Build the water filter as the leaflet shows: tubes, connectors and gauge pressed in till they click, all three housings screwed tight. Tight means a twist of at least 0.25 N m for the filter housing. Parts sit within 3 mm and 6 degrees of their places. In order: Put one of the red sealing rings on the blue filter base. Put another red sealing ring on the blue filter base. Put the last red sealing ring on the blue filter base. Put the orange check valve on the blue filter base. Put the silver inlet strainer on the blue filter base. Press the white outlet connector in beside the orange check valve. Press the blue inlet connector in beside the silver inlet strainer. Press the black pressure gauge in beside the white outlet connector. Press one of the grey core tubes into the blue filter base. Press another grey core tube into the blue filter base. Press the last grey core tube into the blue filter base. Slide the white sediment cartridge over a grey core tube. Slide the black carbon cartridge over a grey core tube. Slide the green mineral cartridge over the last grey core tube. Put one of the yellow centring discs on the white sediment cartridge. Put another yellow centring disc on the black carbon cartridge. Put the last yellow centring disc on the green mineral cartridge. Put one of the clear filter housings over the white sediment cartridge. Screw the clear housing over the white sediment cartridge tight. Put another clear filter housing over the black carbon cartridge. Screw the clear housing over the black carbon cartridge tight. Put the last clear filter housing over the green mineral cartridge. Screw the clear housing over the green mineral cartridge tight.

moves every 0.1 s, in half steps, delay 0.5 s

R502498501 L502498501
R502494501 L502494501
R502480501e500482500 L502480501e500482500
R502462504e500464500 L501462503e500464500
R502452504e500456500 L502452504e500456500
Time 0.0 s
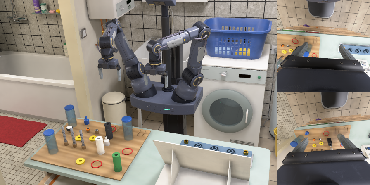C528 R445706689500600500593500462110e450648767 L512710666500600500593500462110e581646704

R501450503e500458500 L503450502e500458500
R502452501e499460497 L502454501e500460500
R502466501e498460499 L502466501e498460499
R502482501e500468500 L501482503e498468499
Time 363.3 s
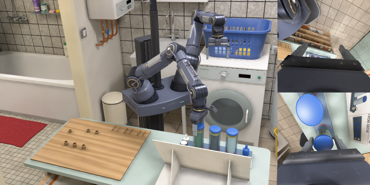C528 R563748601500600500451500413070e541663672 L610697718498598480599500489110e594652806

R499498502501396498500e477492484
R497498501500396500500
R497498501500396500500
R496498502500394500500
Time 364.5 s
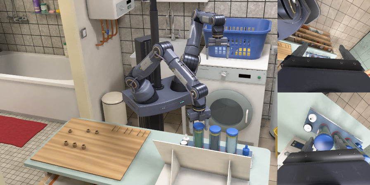C528 R563748601500600500590500543070e522654659 L610697718498598480599500489110e594652806

R496498502500394500500
R496498502500396500500
R497500501500394500500
R497498501500394500500
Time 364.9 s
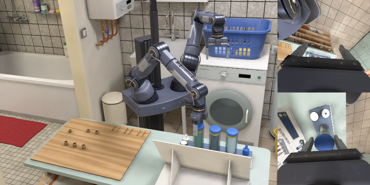C528 R563748601500600500533500595070e517654655 L610697718498598480599500489110e594652806

R497498501500394500500
R497498501500396500500
R499498502500394500500
R499498502500394500500e484508487
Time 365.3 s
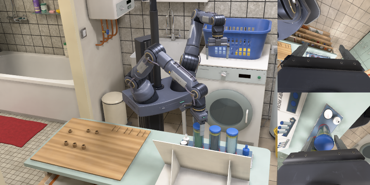C528 R563748601500600500453500588070e511655650 L610697718498598480599500489110e594652806

R497498501500394500500
R499498502501394498500
R499500502501402498500
R499500502500442500500
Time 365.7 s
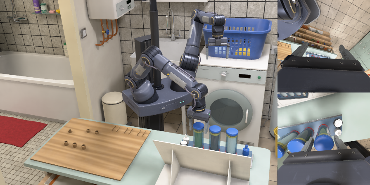C528 R563748601500600500407500537070e508656647 L610697718498598480599500489110e594652806

R498500503500478500500
hold
R497498501500502500496
hold
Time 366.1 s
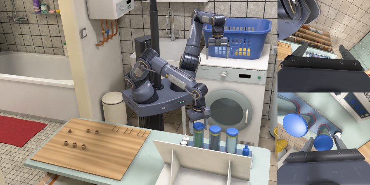C528 R563747601500600500409500459070e504659643 L610697718498598480599500489110e594652806

hold
hold
R499498502498500499496
hold
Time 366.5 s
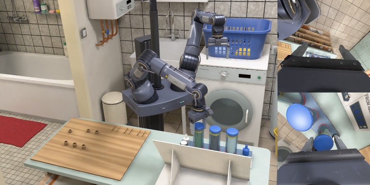C528 R563748602500600500418500443070e502660642 L610697718498598480599500489110e594652806

R497498501500500500496
hold
R497500501500500500496
hold
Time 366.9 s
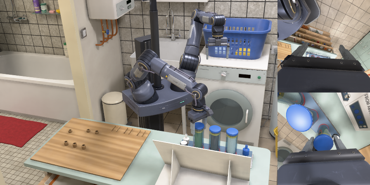C528 R563747601500600500417500444062e503660642 L610697718498598480599500489110e594652806

hold
hold
R497500501500544500496
R497500501500590500500
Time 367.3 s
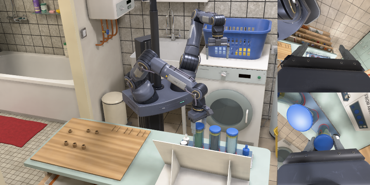C528 R563747602500600500417500444057e503659642 L610697718498598480599500489110e594652806

R497500501500608500500
R497500501500608500500
R497500501500606500500
R497500501500606500500e524490521
R497500501500608500500
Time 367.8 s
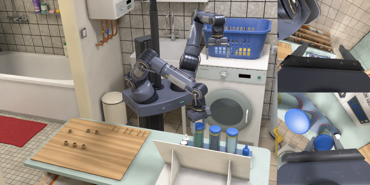C528 R563747602500600500407500464057e503659643 L610697718498598480599500489110e594652806

R498500499500606500500
R498500499500606500500
R497500501500608500500
R498500499500608500500
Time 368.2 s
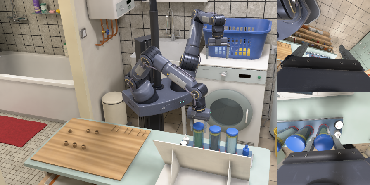C528 R563747602500600500410500544057e507657646 L610697718498598480599500489110e594652805

R498500499500606500500
R498500499500606500500
R498500499500606500500e532500521
R498500499500608500500
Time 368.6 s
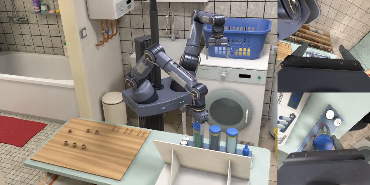C528 R563748602500600500472500596057e512655651 L610697718498598480599500489110e594652805

R497500498500606500500
R497500498500608500500
R499500497500606500500
R498500496500606500500
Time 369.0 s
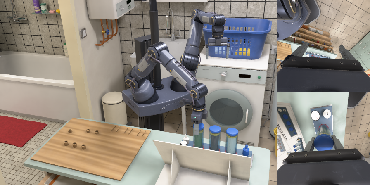C528 R563748602500600500559500581057e519654656 L610697718498598480599500489110e594652805

R497502498500606500500
R497502498500608500500
R497502498500606500500e532514521
R497502498500606500500
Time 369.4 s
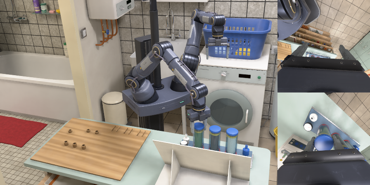C528 R563748602500600500599500512057e524654661 L610697719498598480599500489110e594652805

R497502498500608500500
R496502499500606500500
R496502499500608500500
R496500499500606500500
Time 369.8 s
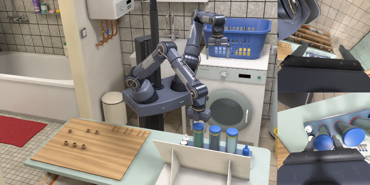C528 R563748602500600500577500436057e530656665 L610697719498598480599500489110e594652805

R496500499500606500500
R496500499502606501500e532524517
R496500499502604501500
R496500499500590500500
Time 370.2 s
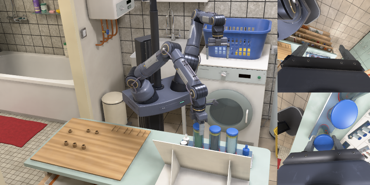C528 R563748602501600500505500400057e536659669 L610697718498598480599500489110e594652805

R496500499500574500500
R496500499500566500500e527528513
R496500499500546500500e530534516
hold
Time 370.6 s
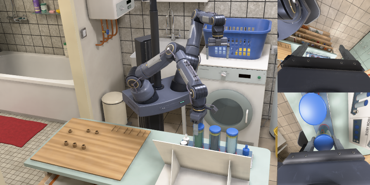C528 R563748602500600500432500427057e542663673 L610697718498598480599500489110e594652805

hold
hold
R497500501500500500514
R497500501500500500513
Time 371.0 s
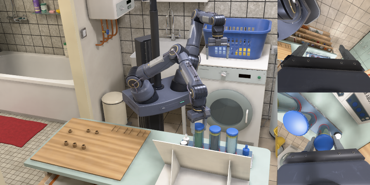C528 R563748602500600500407500464057e546667675 L610697718498598480599500489110e594652806

hold
hold
R497500501500498500500
R496498502500466500500
R496498502500422500500
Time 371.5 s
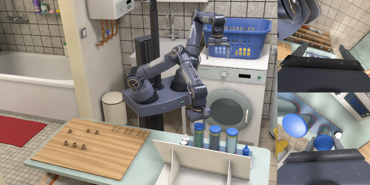C528 R563748602500600500405500468057e548669676 L610697718498598480599500489110e594652805

R497500501500400500500e485484490
R497500501500392500500
R499498502500394500500
R496498502500392500500
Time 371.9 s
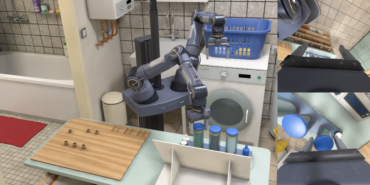C528 R563748601500600500405500468070e548669676 L610697718498598480599500489110e594652805

R496498502500392500500
R497498501500392500500e478484486
R497498501500394500500
R497498501500394500500
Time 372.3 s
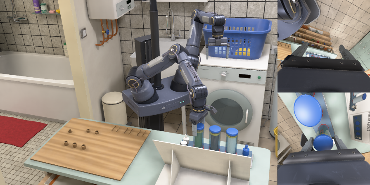C528 R563748601500600500455500410070e543664673 L610697718498598480599500489110e594652806

R497498501500394500500
R497498501500394500500
R497500501500392500500e476490482
R497500501500392500500
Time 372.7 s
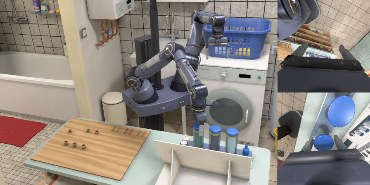C528 R563748601500600500526500403070e539661671 L610697718498598480599500489110e594652806

R497498501500392500500
R496498502500392500500
R499498502500394500500
R499498502500394500500e479498481
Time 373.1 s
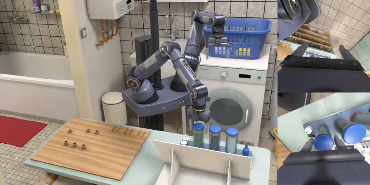C528 R563748601500600500588500452070e533657666 L610697718498598480599500489110e594652806

R497498501500394500500
R497500501500396500500
R497500501500394500500
R497498501500392500500
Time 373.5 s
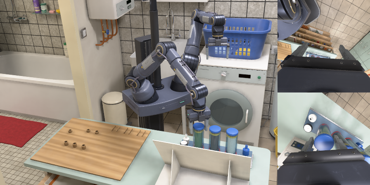C528 R563748602500600500591500542070e525655661 L610697718498598480599500489110e594652806

R497498501500394500500
R499498502500392500500e481504482
R499498502500392500500
R499498502500394500500
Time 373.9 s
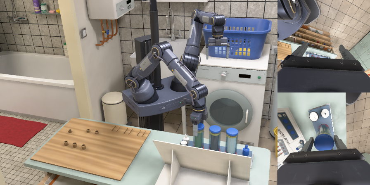C528 R563748601500600500542500591070e521654658 L610697718498598480599500489110e594652806

R497498501500392500500
R497500501500392500500
R499500502498394499500
R499498502498394499500e483506486
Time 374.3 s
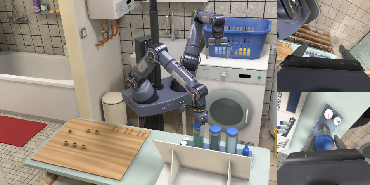C528 R563748601500600500453500588070e514655652 L610697718498598480599500489110e594652806

R497498501500392500500
R497498501500396500500
R497498501500416500500
R496500502500442500500
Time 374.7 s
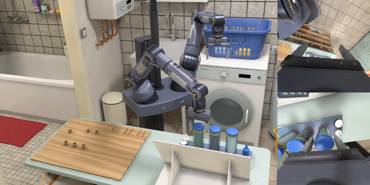C528 R563748601500600500407499536070e510656649 L610697718498598480599500489110e594652806

R498500503501468498500
hold
R497498501500498500500
R497498501500500500496
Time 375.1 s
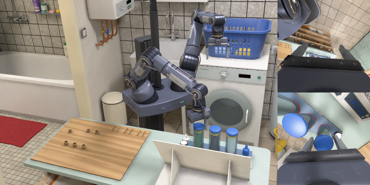C528 R563748601500600499414500450070e505658645 L610697718498598480599500489110e594652806

hold
hold
hold
hold
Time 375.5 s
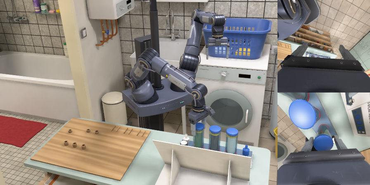C528 R563748601500600500426500433070e504659644 L610697718498598480599500489110e594652806

R499500502500500500496
hold
R497498501500500500496
R497498501
R497498501500500500496
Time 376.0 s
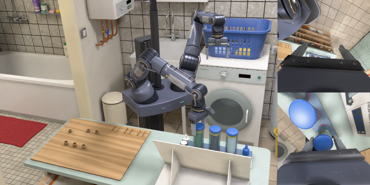C528 R563748601500600500426500433066e504659644 L610697718498598480599500489110e594652806

hold
R496498499500500500496
hold
R496498499500500500496
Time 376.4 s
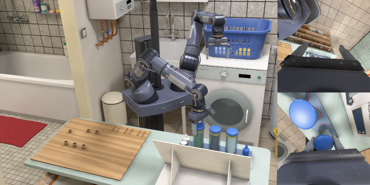C528 R563748601500600500426500433058e504659644 L610697718498598480599500489110e594652806

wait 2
R496498499500544500500
R496498499500590500500
R496498499500604500500
R496498499500606500500e524488521
R496498499500604500500
R496498499500606500500
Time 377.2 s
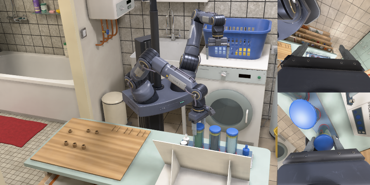C528 R563748602500600500423500436057e504659644 L610697718498598480599500489110e594652806

R497498501500604500500
R497498501500606500500
R497498501500606500500
R498498499500604500500
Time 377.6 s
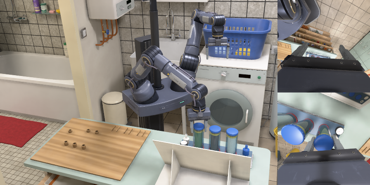C528 R563748602500600500402500519057e510656648 L610697718498598480599500489110e594652806

R498498499500604500500e530498523
R498498499500606500500
R498498499500604500500
R498498499502604501500
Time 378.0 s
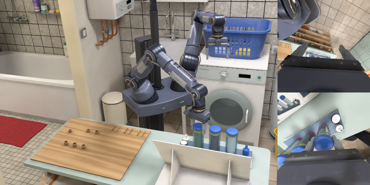C528 R563748602500600500436500577057e513655651 L610697718498598480599500489110e594652806

R498498499502604501500
R498498499500604500500
R498498499500604500500
R498498499500604500500
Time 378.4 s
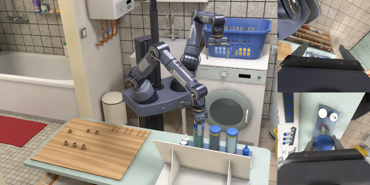C528 R563749602501600500511500599057e518654656 L610697718498598480599500489110e594652805

R497496498500606500500e533510522
R497496498500604500500
R497498498500604500500
R498498496500606500500
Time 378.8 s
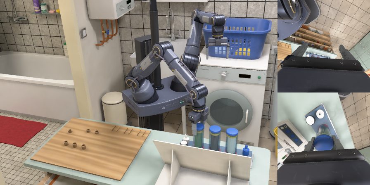C528 R563749602500600500584500555057e525655661 L610697718498598480599500489110e594652805

R498496496500604500500
R497498498500604500500
R497498498500604500500
R497496498500606500500e531520518
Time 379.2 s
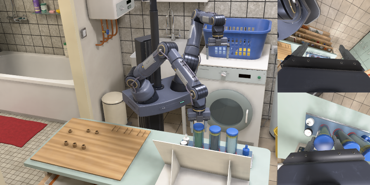C528 R563749602500600500599500488057e530656664 L610697718498598480599500489110e594652805

R495496497500604500500
R495496497499604502500
R496498499499604502500
R496498499500600500500
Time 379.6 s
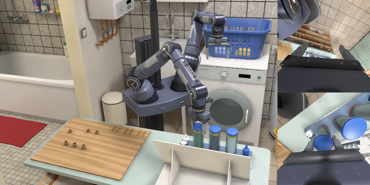C528 R563749602500600500561500421057e535659668 L610697718498598480599500489110e594652805

R496498499500582500500
R496498499500562500500
R496496499500554500500e516516506
R496496499500552500500
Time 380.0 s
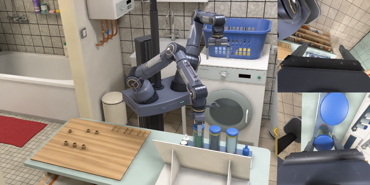C528 R563749602500600500476500403057e542663672 L610697718498598480599500489110e594652805

R496496499500554500500
R496498499500552500500
R496498499500536500500
hold
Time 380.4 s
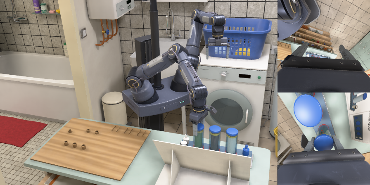C528 R563749602500600500431500428057e545667674 L610697718498598480599500489110e594652806

hold
R494500501500502500514
R496500502500502500513
hold
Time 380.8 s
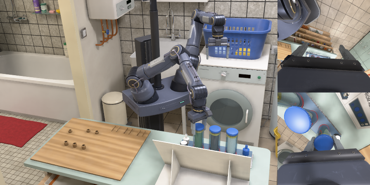C528 R563749601500600500412500452057e547668675 L610697718498598480599500489110e594652806

hold
R497498501
hold
hold
hold
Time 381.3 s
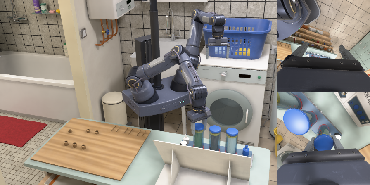C528 R563749601500600500411500455067e547668675 L610697718498598480599500489110e594652806

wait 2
R499486502
R499472502
R497448501
R499428502500498500500
R505418503500494500500
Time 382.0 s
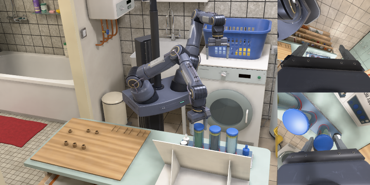C528 R563749601500600500411500455070e547668675 L610697718498598480599500489110e594652806

R512420511500486500500e488480507
R524430518500476500500
R535448523500470500500
R540460527500466500500
